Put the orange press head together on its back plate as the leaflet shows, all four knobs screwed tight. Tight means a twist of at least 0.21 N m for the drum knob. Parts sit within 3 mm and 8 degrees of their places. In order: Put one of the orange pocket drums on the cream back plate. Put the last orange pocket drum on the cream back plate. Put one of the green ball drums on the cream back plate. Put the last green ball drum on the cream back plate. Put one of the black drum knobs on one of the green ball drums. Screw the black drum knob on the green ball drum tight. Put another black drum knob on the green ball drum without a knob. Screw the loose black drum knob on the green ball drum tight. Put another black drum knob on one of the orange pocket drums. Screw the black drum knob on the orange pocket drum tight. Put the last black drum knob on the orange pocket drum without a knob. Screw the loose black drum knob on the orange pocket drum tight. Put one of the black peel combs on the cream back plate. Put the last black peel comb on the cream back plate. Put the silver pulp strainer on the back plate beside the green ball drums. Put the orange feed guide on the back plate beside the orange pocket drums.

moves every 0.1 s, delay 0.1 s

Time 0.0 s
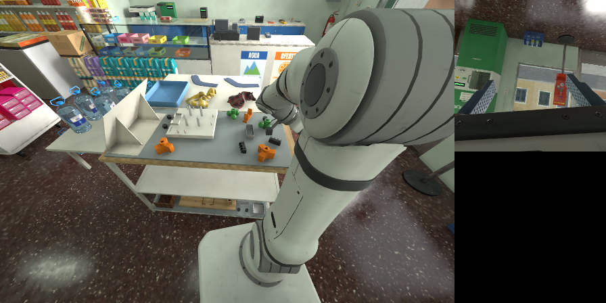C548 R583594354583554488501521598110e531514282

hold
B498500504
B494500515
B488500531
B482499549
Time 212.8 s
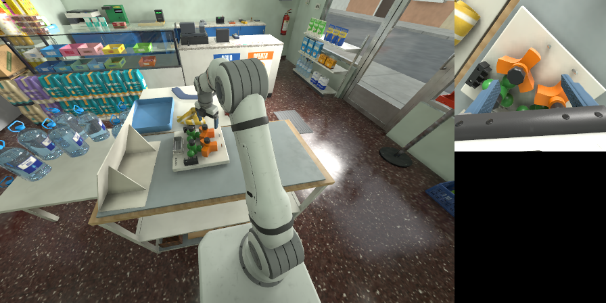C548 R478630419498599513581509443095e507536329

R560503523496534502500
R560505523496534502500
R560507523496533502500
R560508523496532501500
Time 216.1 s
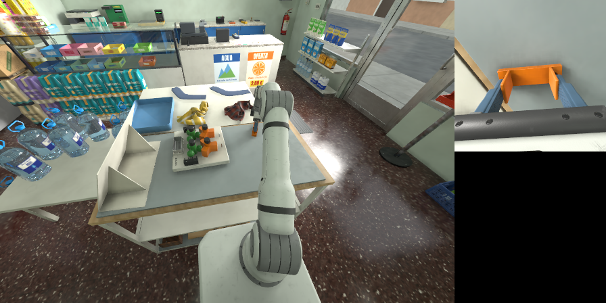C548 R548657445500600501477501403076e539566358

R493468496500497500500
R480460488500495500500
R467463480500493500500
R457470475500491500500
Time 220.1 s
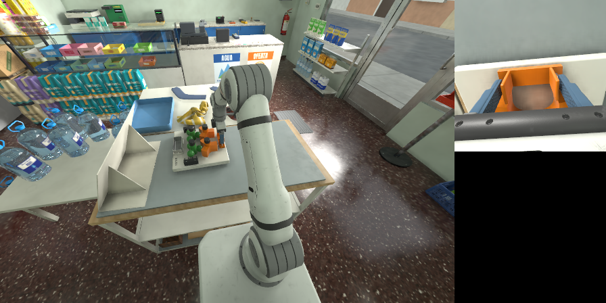C548 R491650412501600501519500402086e512541336

hold
R500497500
R500483500
R500466500
R500450500
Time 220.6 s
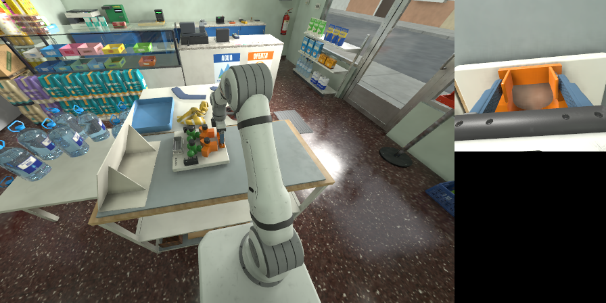C548 R491647412501600500519500402086e512540335

R500441501
R500436502
R499437504
R497449509
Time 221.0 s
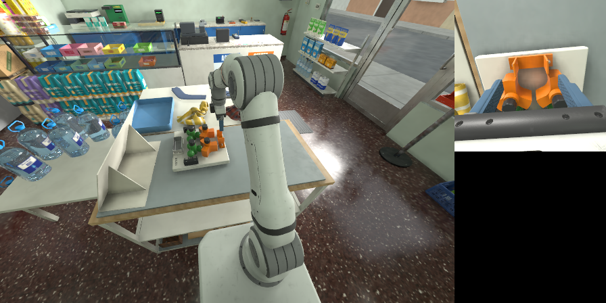C548 R491623413501600501519501402086e514534328

R496464514
R497482511
hold
hold
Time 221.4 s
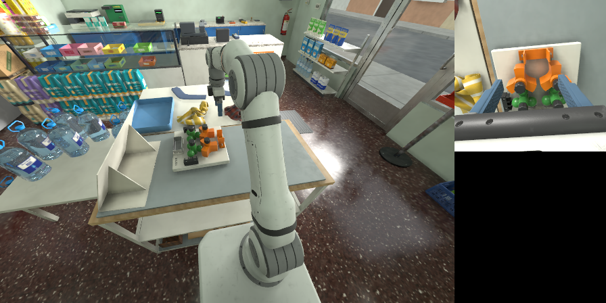C548 R490607417501600501519501402086e514534328

hold
hold
hold
hold
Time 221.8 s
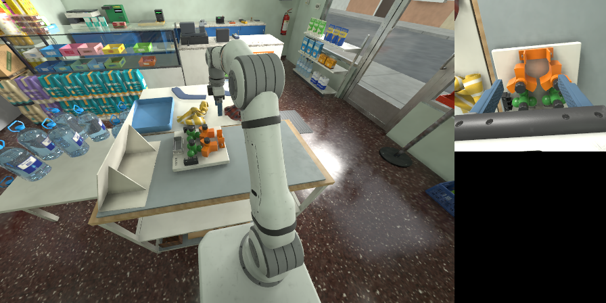C548 R490607417501600501519500402086e514534328

hold
hold
hold
hold
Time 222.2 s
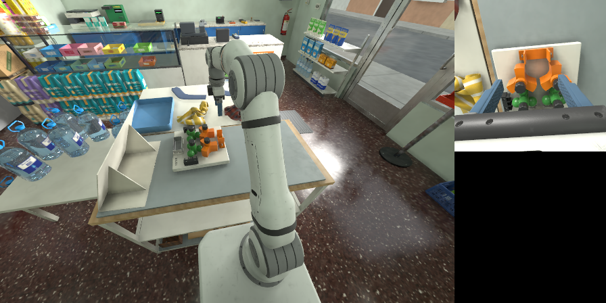C548 R490607417501600501519501402086e514534328

hold
hold
hold
hold
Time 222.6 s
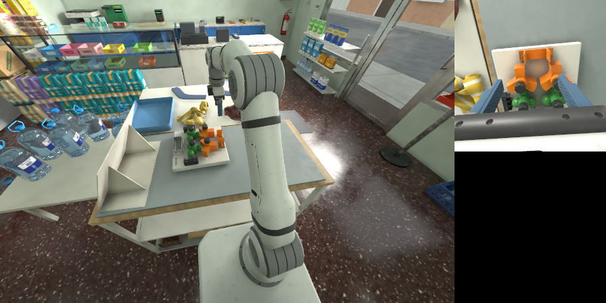C548 R490607417501600501519501402086e514534328

done
